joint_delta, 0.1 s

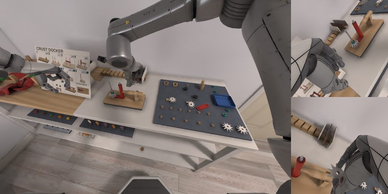R joints 119 28 -99 93 -99 78 -66, 582 71 189, 5 4 -100, 93 -37 4, 18, tips 15 21 123, 19 62 125, 7 48 67, -11 47 60. L joints 120 107 -129 107 -55 43 145, 511 407 203, 0 0 -100, -78 62 0, 30, tips 15 -28 135, 26 -74 136, 7 -74 135, -11 -44 71. Torso joints 630. Base. Head 0 46. Camera 136 3 530, 70 0 -72, 0 -100 0

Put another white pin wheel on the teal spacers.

R495440511412498494466485t501511498i502490495m500500500r500500500 L500500500500501500500499t500500500r500500500 B500500500 E500500
